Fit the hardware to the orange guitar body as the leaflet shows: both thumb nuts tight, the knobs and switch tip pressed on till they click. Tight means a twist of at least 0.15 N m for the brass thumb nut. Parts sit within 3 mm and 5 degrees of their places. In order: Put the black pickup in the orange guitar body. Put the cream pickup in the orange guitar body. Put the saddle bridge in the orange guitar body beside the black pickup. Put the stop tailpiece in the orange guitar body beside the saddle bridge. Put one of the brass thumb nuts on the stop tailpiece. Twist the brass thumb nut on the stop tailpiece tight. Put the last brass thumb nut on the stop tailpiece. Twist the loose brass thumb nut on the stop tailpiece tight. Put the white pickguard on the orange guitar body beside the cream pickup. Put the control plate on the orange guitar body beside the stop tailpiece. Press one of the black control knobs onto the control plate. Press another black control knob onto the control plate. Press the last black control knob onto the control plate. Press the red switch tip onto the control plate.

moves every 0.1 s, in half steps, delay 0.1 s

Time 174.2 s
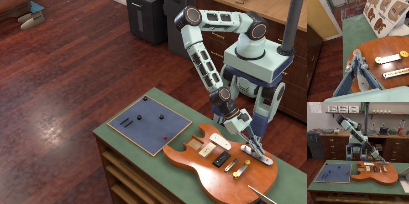C542 R591789485553567448430500428005e525688584

R501508499504500504500
R500508500503500503500
R500508500
R500508500
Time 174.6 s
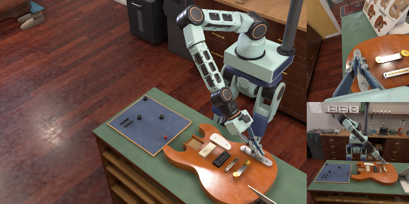C542 R591791484552569450430500428005e527686581

R500508500
R500508500
R501506499
hold
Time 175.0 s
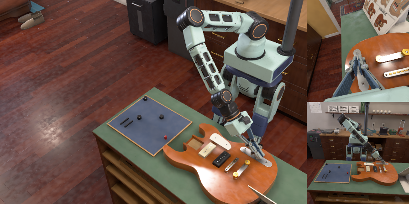C542 R591793484552569450430500428005e527687580

hold
R500502500500500500514
R500500500500500500508
hold
hold
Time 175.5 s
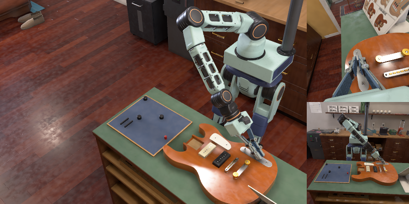C542 R591793484552569450430500428014e527687581

hold
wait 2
R500488500
R500474500500500500538
R493470505
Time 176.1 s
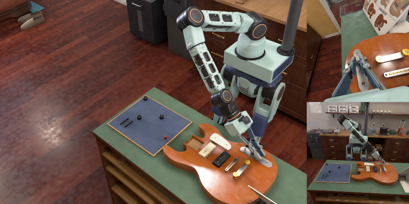C542 R591792484552569450430500428014e527687581

R481472512500502500500
R459478528500504500500e484488550
R437484543500508500500
R419490554500516497500
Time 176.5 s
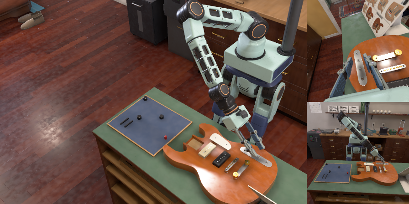C542 R586786487551569449429499429048e526682587

R414492557498524496500
R415494555497530497500
R420496552499534499500
R423500549499536499500
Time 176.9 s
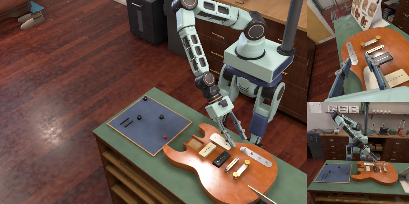C542 R566784501540568438416500445052e522680612

R423500549497538500500
R423500549497538500500
R423500549499538499500
R425500550497538497500
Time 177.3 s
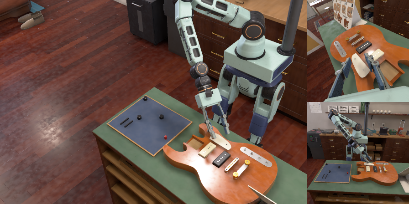C542 R551783511524566429405499468052e522680626

R423500549497536500500
R423502549497536500500
R426504549497538500500
R423502552497538500500e518504551
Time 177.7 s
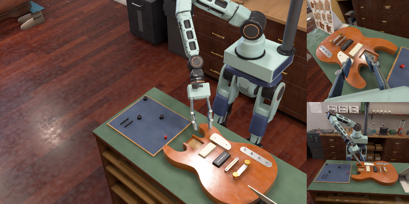C542 R534784522503564424400500496052e525682642

R423502552499538501500e519502544
R424504548499536501500e515508540
R423504549497536500500e515510538
R423504552497538500500
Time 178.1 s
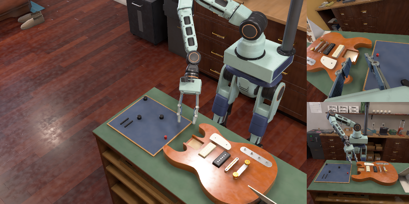C542 R517784533481563424403500524052e529684653

R425504550497538503500
R425504550497538503500
R423506552499538501500
R419508554499536501500
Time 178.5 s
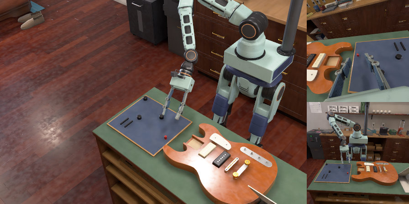C542 R500785544460561431414500550052e531687661

R416508557499534501500
R415510558499528501500
R421510555499522501500
R433510547500514503500
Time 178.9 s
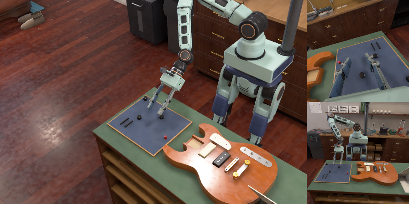C542 R482787556444560442428500570052e533690664

R448510537
R464508524
R479506514
R490502505
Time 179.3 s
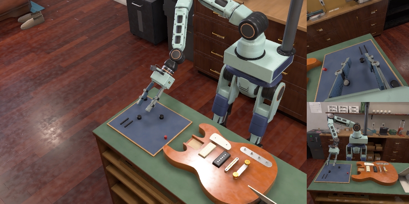C542 R470789565440559446433500574052e534693668

R496500502
hold
hold
hold
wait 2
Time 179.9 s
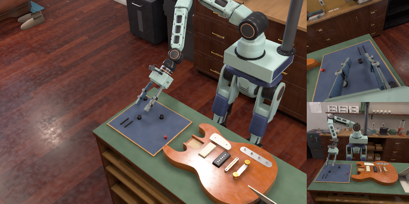C542 R469789566440559446433500574052e534693668

R493504493500500500484
R484510485
R476526481
R477540484
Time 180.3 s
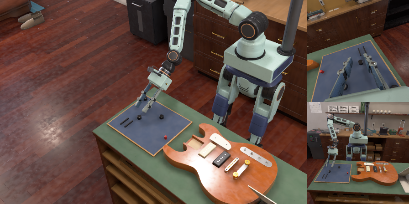C542 R466792563440559446433499574036e531696665

R487546491
R496542496e487540496
R501532499e491528498
R501520501
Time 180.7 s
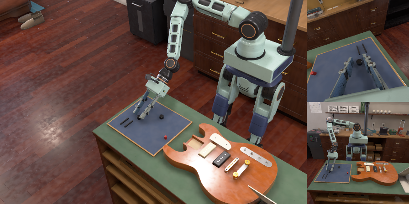C542 R464800561440559446433500574036e528703664

R501510501
hold
R500500500
R500500500499500499475
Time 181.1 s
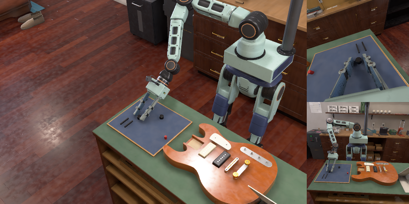C542 R464802562440559446433499574036e528706664

hold
hold
hold
hold
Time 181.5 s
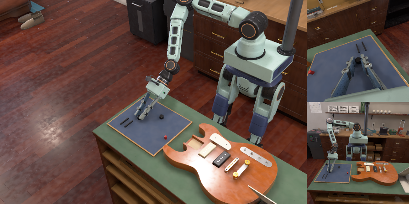C542 R464802562440559446433500574021e528706665

hold
R500498500
R500488500
R500476500
R500460500
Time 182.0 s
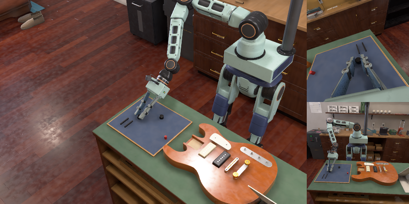C542 R464800562440559446433500574021e528705665

R499452499
R500462500
R500474500
hold
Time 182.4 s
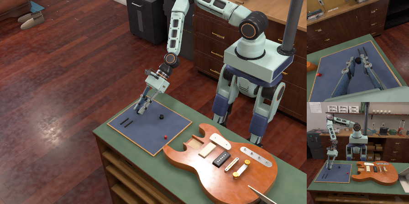C542 R464792562440559446433500574021e530696664

R500496500
hold
hold
R508500494
R523498486
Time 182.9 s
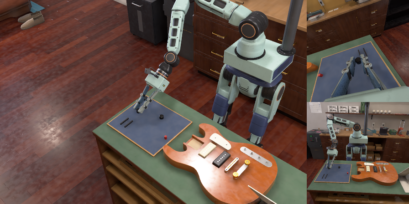C542 R464791562440559446433500574021e530695664

R544494472
R563490460501498501500
R577490451501494501500
R585492448500490500500
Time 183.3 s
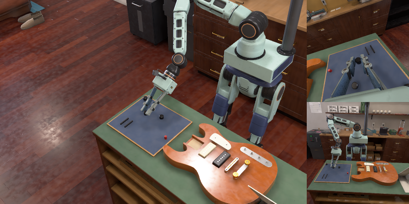C542 R475789555441559445432500573021e529694662

R588494448500486500500e487494472
R591494445500482500500
R589494443499480499500
R589494443499480499500
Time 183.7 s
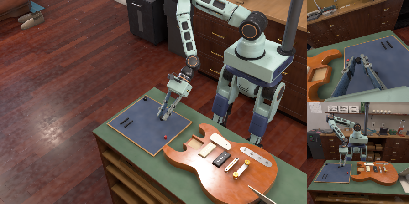C542 R495788543447559439424499565021e526693656

R588494445500480500500
R588496445500480500500
R589496446500480500500
R589496446500480500500
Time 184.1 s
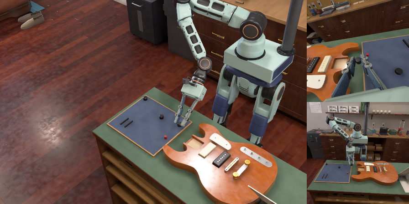C542 R515787530457559432415500553021e522694647

R589498446500480497500
R589498443500480497500
R589498446500480500500
R589498446500478500500
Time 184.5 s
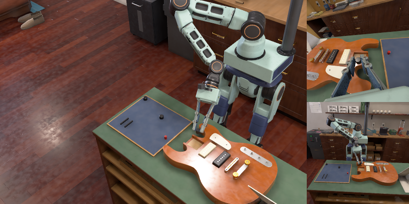C542 R534786518468559426408500540021e518697634

R588498445500480500500
R591498445500480500500
R589500446500480500500
R588500448500480500500
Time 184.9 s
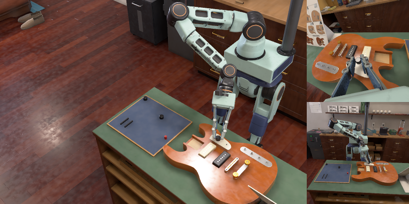C542 R555786506479559422403500526021e515700617

R588502448500480500500
R589502446499480499500
R589502446499482499500
R588502448500486500500
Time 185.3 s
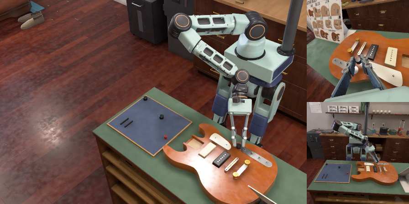C542 R574786494491559420401500511021e516704598

R583504451500490500500
R577506454500492500500
R565506461
R548506471500498500500
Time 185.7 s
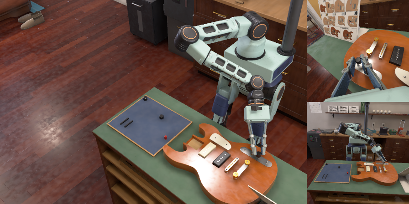C542 R593787482497559419400500504021e524709574

R530504482
R518504489
R510502495
hold
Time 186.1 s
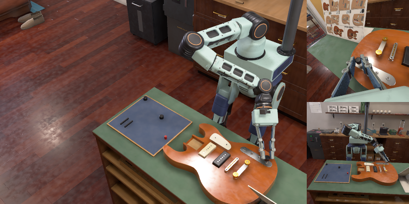C542 R598788480497559419400500504021e527710569

hold
hold
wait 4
R500504497
R500508497
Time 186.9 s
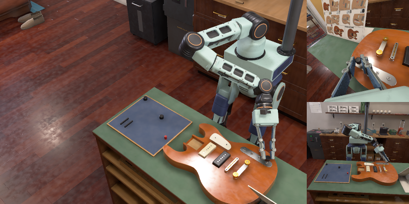C542 R598788479497559419400500504021e527711568

R501508499
R500508500
R500508500
R500508500
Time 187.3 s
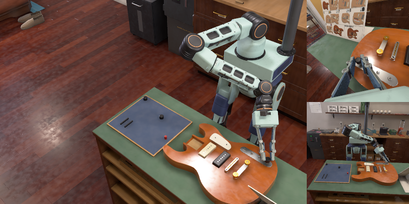C542 R598790479497559419400500504021e527712568

R500508500
R500510500501500499500
R500514500
R500518500
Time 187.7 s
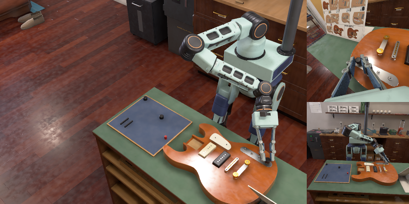C542 R598791479497559419400500503021e527713568

R501512499
R499510501
hold
hold
R500504500503500500515
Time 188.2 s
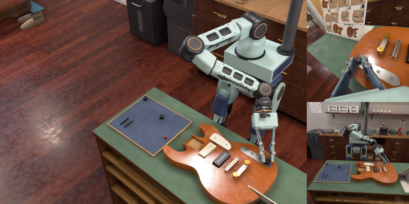C542 R599793479497558419400500503021e527715568

R500502500503500500509
R500500500
hold
hold
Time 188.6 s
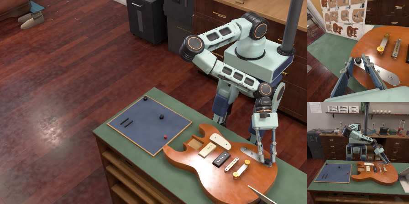C542 R599793479497559419400500503030e527714568

hold
hold
R500488500
R499476501500500500522
R493470505
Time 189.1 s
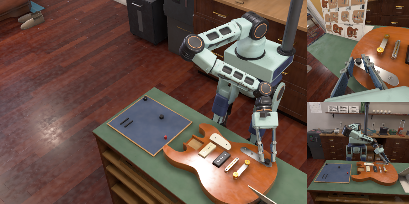C542 R599791479497559420400500503030e527713568

R483472509
R459478522500502500500
R434482534499504501500
R417488547499506499500
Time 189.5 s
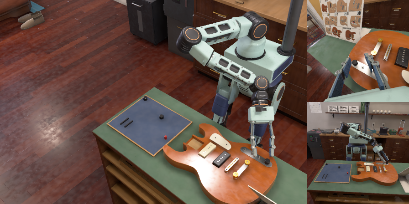C542 R592785483496559420400500505052e525707573

R410492551500508500500
R406496556500512500500
R406496556500514500500
R407498558500516500500
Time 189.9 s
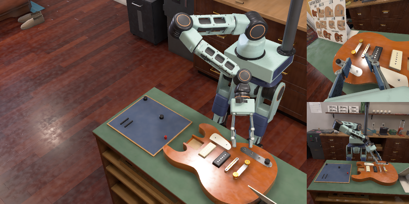C542 R572784494491559420401500512052e517702595

R408500557501516501500
R409502558501516501500
R411502560500516500500
R410502561500516500500
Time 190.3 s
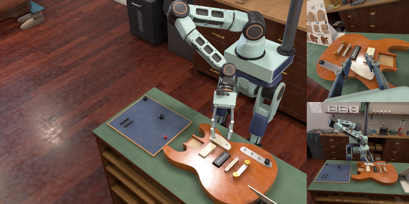C542 R552784507481559422403500523052e516698617

R411502562500516500500
R413502564500516500500
R411504565501516501500
R414506568501516501500e529480572
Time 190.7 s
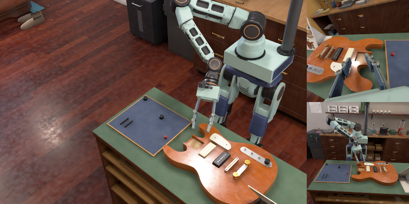C542 R530784523471560425407500536052e521694643

R416506569500516500500
R420506570500516500500
R422508575501518499500
R427508577501516499500
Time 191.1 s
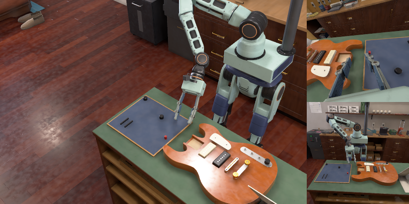C542 R514785537464560429411500546052e526692655

R430508580500514500500
R439510582501510501500
R449512580501508501500
R464510570
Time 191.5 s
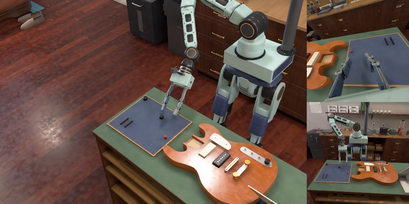C542 R500787555457560433416500554052e536691669

R477508558
R488506540
R495504523
R498504509
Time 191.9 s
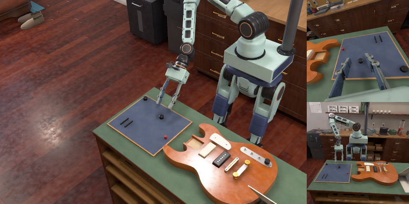C542 R495789566456560433416500554052e544692679

hold
R500500500
hold
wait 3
R494504489500500500484
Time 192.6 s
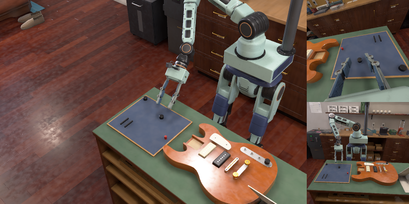C542 R495789567456560433416500555052e545693680

R488510481
R483524474
R483536474
R489544482
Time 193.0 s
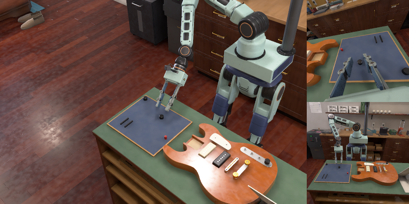C542 R493792563456560433416500555036e540695677

R495544493
R500534500
R500520503
hold
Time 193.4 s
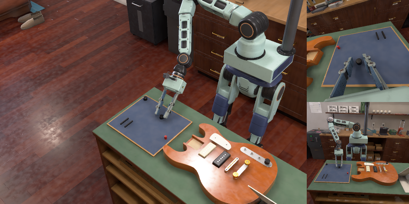C542 R491801561456560433416500555036e536705676

R500502500
R500500500500500500475
hold
hold
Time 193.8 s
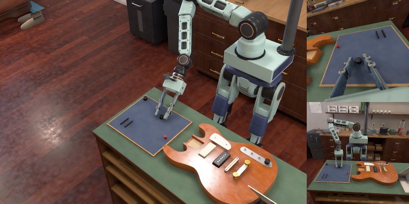C542 R491802561456560433416500555036e536706676

hold
hold
hold
R500498500
R500488500
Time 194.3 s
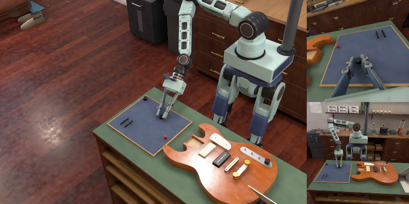C542 R491802561456560433416500555021e536706676

R500476500
R500462500
R500454500
R500462500
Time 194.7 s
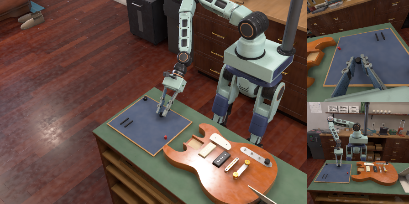C542 R491796561456560433416500555021e538698675

R501474499
R500488500
hold
hold
